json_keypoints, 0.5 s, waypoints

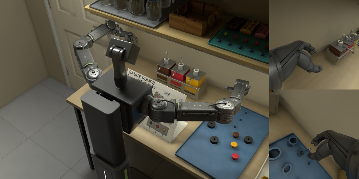R 627 -409 107, 1 0 -100, 98 18 1, 31, tips 12 18 104, 20 61 106, 5 61 105, -8 34 56, -18 32 50. L 580 358 243, -16 -62 -77, -97 26 0, 49, tips 13 -8 104, 20 -70 106, 5 -70 106, -8 -34 55, -18 -33 50. Base. Camera -767 -805 1391, 56 50 -66, 62 -78 -6
{"right": {"points": [625.7, -408.3, 226.7, 601.5, -413.3, 106.6, 651.7, -404.2, 106.9], "thumb": [12.2, 17.6, 104.5], "index": [19.8, 60.9, 105.6], "middle": [5.0, 61.4, 105.1], "ring": [-8.5, 33.6, 55.6], "little": [-18.3, 32.5, 50.1]}, "left": {"points": [599.4, 432.6, 335.3, 546.7, 366.7, 243.3, 613.4, 349.1, 243.5], "thumb": [12.6, -8.4, 104.5], "index": [20.3, -69.7, 105.7], "middle": [5.3, -70.2, 105.5], "ring": [-8.2, -33.9, 55.5], "little": [-17.8, -32.6, 49.9]}, "base": [0.0, 0.0, 0.000]}

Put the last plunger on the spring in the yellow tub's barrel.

{"right": {"points": [627.7, -409.4, 193.3, 603.1, -414.4, 73.1, 653.6, -405.1, 73.4], "thumb": [12.3, 18.0, 104.4], "index": [19.8, 60.9, 105.7], "middle": [5.0, 61.7, 105.0], "little": [-18.2, 33.0, 49.6]}, "left": {"points": [599.4, 432.3, 335.4, 546.8, 366.4, 243.4, 613.3, 348.8, 243.6], "thumb": [12.9, -7.7, 104.5], "index": [20.3, -69.5, 105.7], "middle": [5.2, -70.3, 105.5], "little": [-17.5, -32.5, 49.8]}, "base": [-0.1, 0.0, 0.000]}
